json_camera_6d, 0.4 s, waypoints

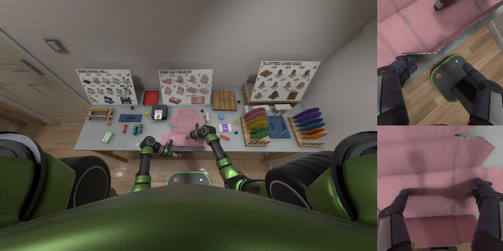R 54 97 990, 2 27 96, 100 0 -2, 126, tips 0 -72 145, 12 70 147, -12 72 146. L -103 183 925, 40 15 91, 73 54 -41, 90, tips 0 55 146, 12 -52 147, -12 -53 147. Base. Head 0 64. Camera 951, 0 -43 -90
{"right": {"position": [0.054, 0.097, 0.990], "rotation": [0.005, -0.962, 0.272, 1.000, 0.000, -0.018], "gripper": 0.126, "thumb": [0.000, -0.072, 0.145], "index": [0.012, 0.070, 0.147], "middle": [-0.012, 0.072, 0.146]}, "left": {"position": [-0.103, 0.183, 0.925], "rotation": [0.555, -0.825, -0.105, 0.731, 0.544, -0.412], "gripper": 0.090, "thumb": [0.000, 0.055, 0.146], "index": [0.012, -0.052, 0.147], "middle": [-0.012, -0.053, 0.147]}, "base": [0.000, 0.000, 0.000], "head": [-0.001, 1.122]}

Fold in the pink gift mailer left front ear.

{"right": {"position": [0.055, 0.102, 0.995], "rotation": [0.005, -0.963, 0.271, 1.000, 0.002, -0.008], "gripper": 0.111, "thumb": [0.000, -0.067, 0.147], "index": [0.012, 0.071, 0.147], "middle": [-0.012, 0.058, 0.150]}, "left": {"position": [-0.065, 0.160, 0.932], "rotation": [0.555, -0.825, -0.105, 0.731, 0.544, -0.412], "gripper": 0.092, "thumb": [0.000, 0.055, 0.146], "index": [0.012, -0.055, 0.146], "middle": [-0.012, -0.054, 0.146]}, "base": [0.000, 0.000, 0.000], "head": [0.000, 1.122]}
